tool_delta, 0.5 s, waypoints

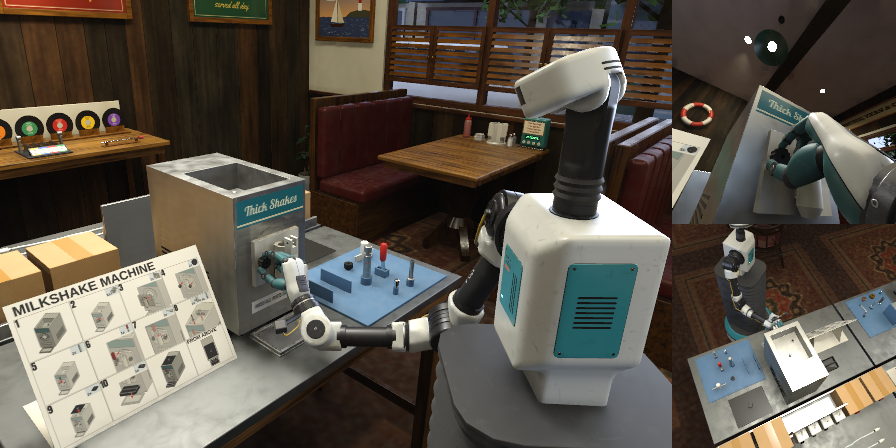R -159 542 1106, -74 -1 67, 18 -97 19, 12, tips 25 28 124, 18 65 126, 6 45 69, -10 42 62, -22 41 56. Base. Camera 759, 1 36 93, 100 -3 0

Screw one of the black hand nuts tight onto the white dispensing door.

R499498500501500500509t494494500i504505499m500500500r500500500l500500500 B500500500
